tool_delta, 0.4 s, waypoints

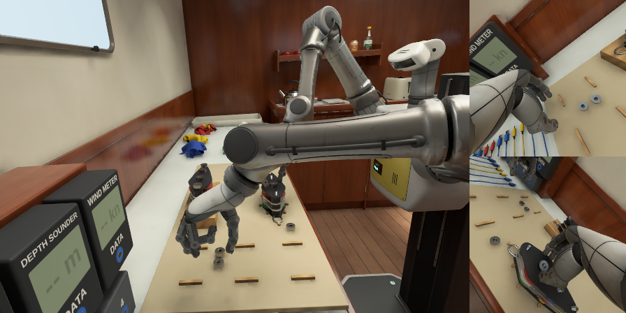R 99 345 773, 1 100 1, -93 1 -36, 35, tips 15 26 134, 26 78 135, 7 77 135, -11 44 71. L -65 335 446, 0 100 1, 100 0 0, 50, tips 13 -17 134, 25 -83 136, 7 -83 135, -11 -44 71. Base. Camera 1269, -2 32 95, 100 6 0

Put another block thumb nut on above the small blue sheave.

R499499484499500405501t500499501i500499500m500499501r500500500 L502500499500500500494t500494500i500503500m500504500r500500500 B500500500
